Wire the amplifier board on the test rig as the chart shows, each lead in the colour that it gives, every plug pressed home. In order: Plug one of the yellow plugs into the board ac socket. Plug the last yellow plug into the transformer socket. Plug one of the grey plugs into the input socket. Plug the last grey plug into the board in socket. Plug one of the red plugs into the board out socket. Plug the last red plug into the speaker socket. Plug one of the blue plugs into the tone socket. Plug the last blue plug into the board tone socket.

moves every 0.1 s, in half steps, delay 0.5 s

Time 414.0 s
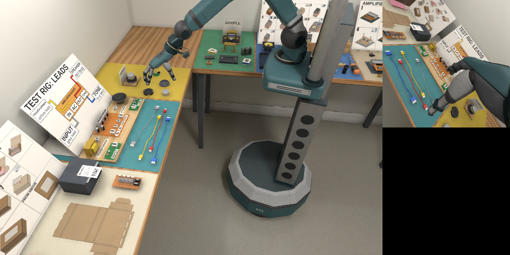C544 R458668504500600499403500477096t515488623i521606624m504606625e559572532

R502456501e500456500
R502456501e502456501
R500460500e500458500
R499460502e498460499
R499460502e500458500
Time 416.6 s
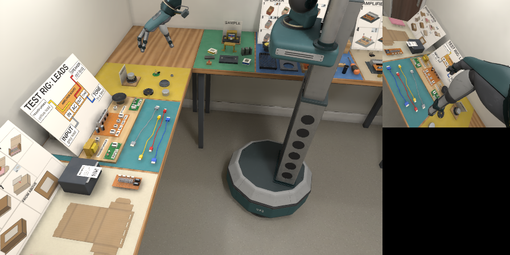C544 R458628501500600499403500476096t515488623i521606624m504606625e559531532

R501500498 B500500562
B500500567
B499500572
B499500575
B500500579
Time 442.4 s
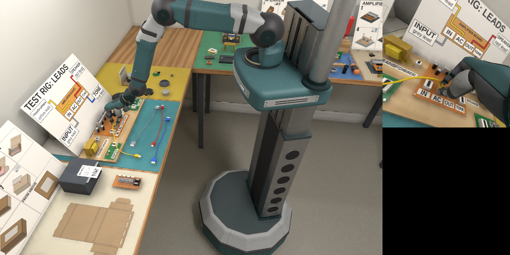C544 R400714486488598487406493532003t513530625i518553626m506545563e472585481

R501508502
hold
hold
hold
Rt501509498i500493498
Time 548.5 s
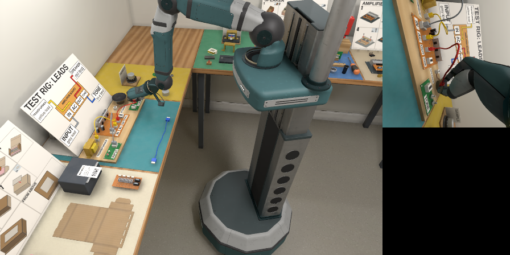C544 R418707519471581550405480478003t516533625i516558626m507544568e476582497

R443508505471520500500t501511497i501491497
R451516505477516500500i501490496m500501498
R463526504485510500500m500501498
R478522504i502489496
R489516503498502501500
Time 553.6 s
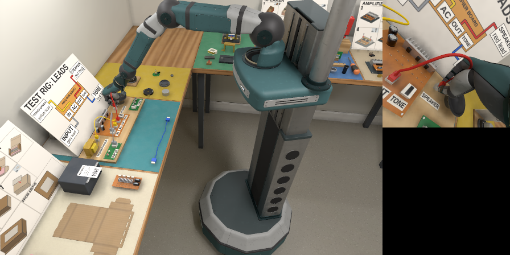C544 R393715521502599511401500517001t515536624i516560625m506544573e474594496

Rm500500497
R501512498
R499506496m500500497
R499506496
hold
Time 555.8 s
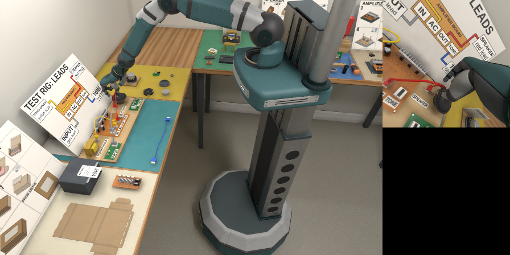C544 R394699522502599511402500517013t515527624i515567626m507544574e476580496

R588492477i500501500
R568506482
R556514485
R554514486501500498500
R552518485
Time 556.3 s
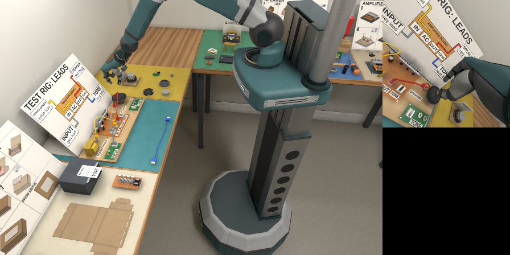C544 R403680520502599511402500518014t515526625i515567626m507544574e484560494

R551524487
R549528487
R549530489i500501500
R547532488
R545534488
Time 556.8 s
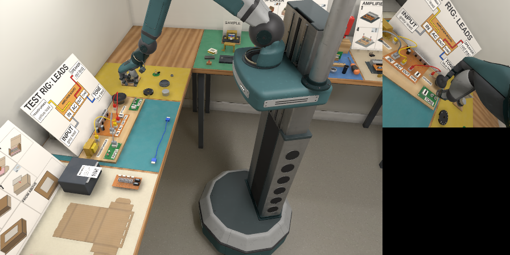C544 R422681515502599511402500519016t515525624i515568626m507544574e489551493

R544536490
R549538489500500500500
R563550484t500499500
R576562480500502500500
R576562482
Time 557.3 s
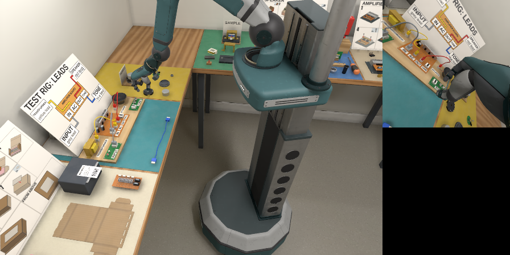C544 R435688512502599512402500519016t515525624i515569626m507544574e489552494

R564552485
R545536488
R527522493500500500500
R513510497
hold
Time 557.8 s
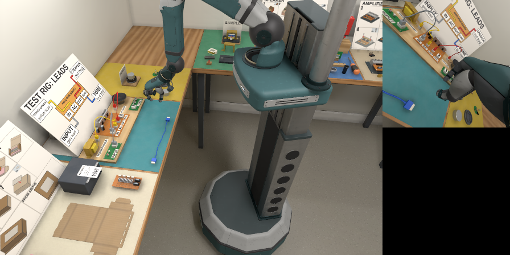C544 R450700508503599512402500520017t515525624i515569626m507544574e484560497

hold
hold
R500514494500498500500
R499530487500496500500
R499544483500494500500
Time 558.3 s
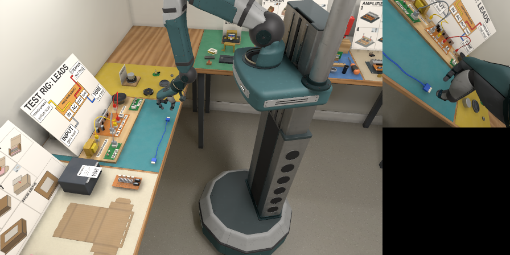C544 R461709505503599512402500521017t515524624i515569626m507544574e481569499

R497550482500494500500
R497546487
R497534495
R498520499
R500512500
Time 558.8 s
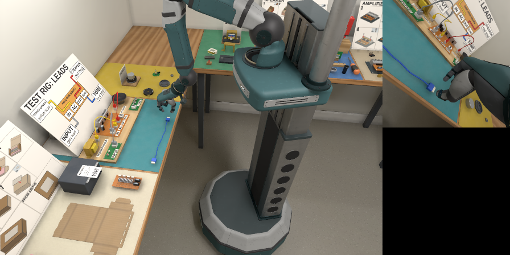C544 R461713503503599513402500519017t515524624i515569626m507544574e480572498

hold
hold
Rt500505500i500494500
hold
Ri500494499
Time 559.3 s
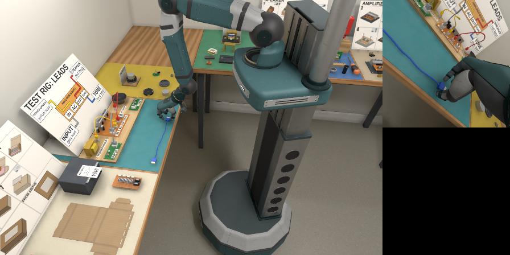C544 R461723501503599513401500517017t515524624i515569626m507544574e476582498

Rt500504500i500493499
Rt500504500i500494500
Rt501500500i500499500
R502500501502498501500t500501499m500500499
R502502499509488498500m500500498
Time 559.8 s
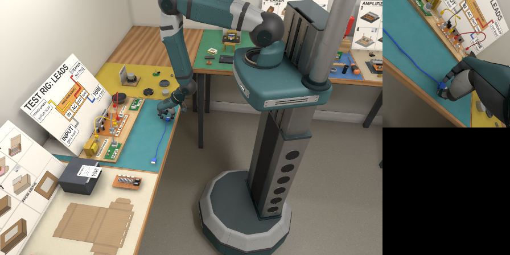C544 R461723501503599513401500517011t515528624i515564626m507544574e476583498

R501502498517476499500t500504499i500497499
R501500498521470498500
R502502499523470500500t500503500m500500499
R502502501522472502500
R500502500524472503500
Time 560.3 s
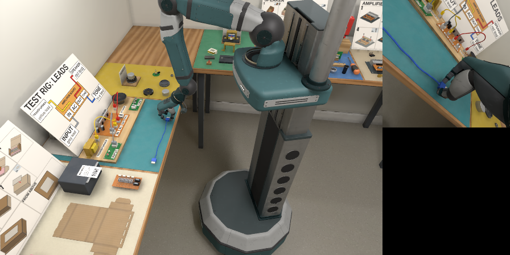C544 R461723501502599514401500515009t515529624i515562626m507544574e476583498

R501502498524472503500
R503502497524474505500
R502502499525476507500
R502504501527476508500
R502504501526476509500
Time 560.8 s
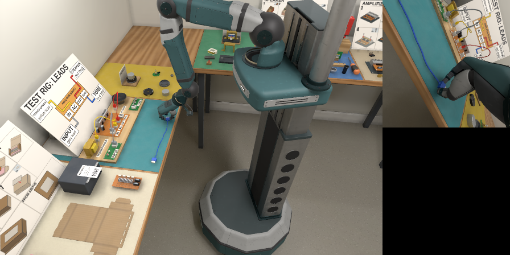C544 R461723502497594534401500489008t515530624i515562625m507544572e475585496

R502504499526478511500
R504504499528480512500
R504506501527482514500
R504506501527484514500
R502506501529484516500
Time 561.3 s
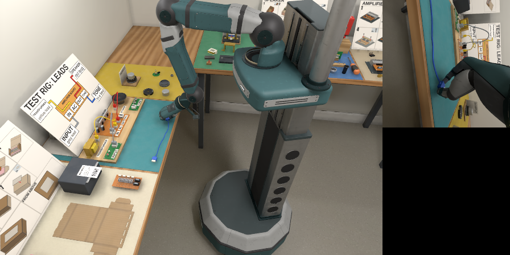C544 R461723502482583552406501466008t515530624i515561625m507544572e474591494

R502508501529486516500
R502508501527488516500
R502504499516492511500
hold
R500500500
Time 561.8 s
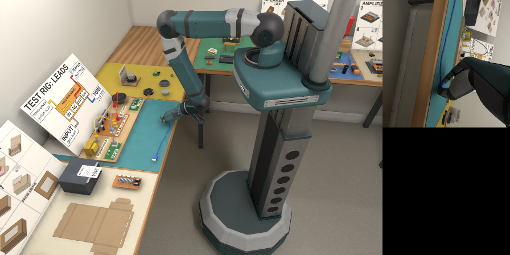C544 R461724503463565566413500451008t515530624i515561625m507544572e473602493

R499500502500500500500
Rt500504499i500496499
R500500500t500508498i501492498m500500498
Rt501511497i502489497m500500497
R500496500t501511497m500500497
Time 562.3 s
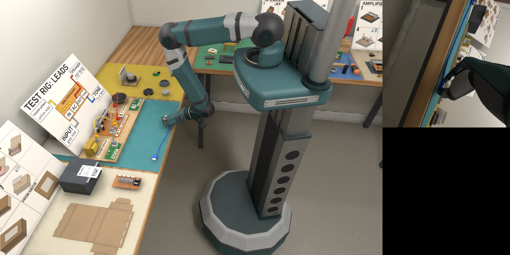C544 R461724503452550572417500445008t515530624i515561625m507544572e474613492

R498488499m500500497
R494472500494502500500m500500497
R484460504485506500500m500500497
R464460509477512500500
R448468515471514500500m500500497
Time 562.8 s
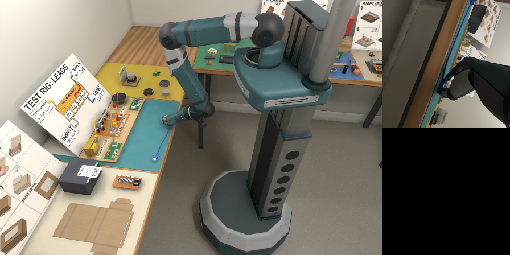C544 R460724503452550572417500445007t515530624i516560625m507544570e474613492

R441474517469516500500
R443476519469518500500
R448476523469520500500
R449478525469520500500
R451482528471520500500
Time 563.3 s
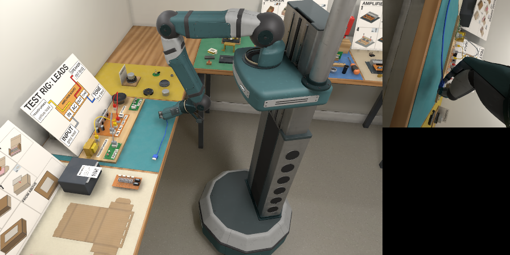C544 R455716504457559568413494450007t515530624i516561625m507544566e473602493

R453484528471522500500
R453486528471522500500
R450486530471522500500
R451486528471522500500
R449488525471522500500
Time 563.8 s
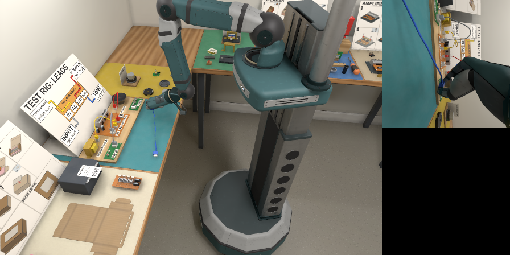C544 R441711510468577555406482470007t515530624i516561625m507544564e475587495

R446492522471522500500
R447498518473520501500
R454508516479516500500
R463520514485512500500
R476520510492508500500
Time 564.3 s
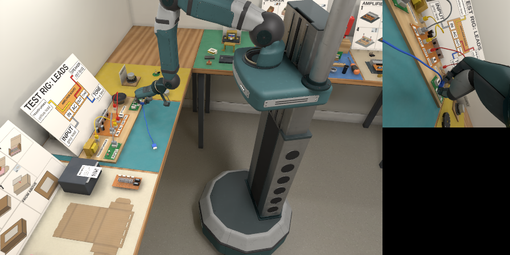C544 R429708517477589538403477495007t515530624i516561625m507544564e477579498

R489514503
R498506501
R500502500t502511498m500501499
hold
hold
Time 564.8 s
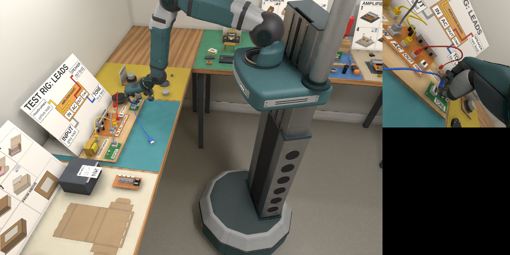C544 R417711521482596523403478515007t515530624i516561625m507544564e477580499

hold
hold
R501500498
hold
hold
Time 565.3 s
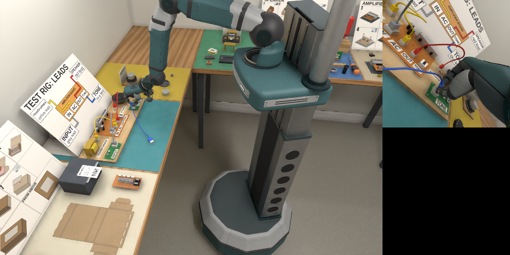C544 R416712521482596523404478515007t515531625i516561625m507545563e477583499

hold
R500500500500500500500
hold
hold
R503506497502500507500
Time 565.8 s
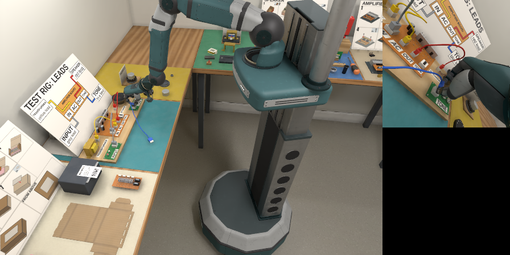C544 R416712521482596523404478515007t515531625i516561625m507545563e477583499

R505510495505500512500
R505512497
R502510499
R505508497501500502500
R507504496501500498500
R501502496496498484500
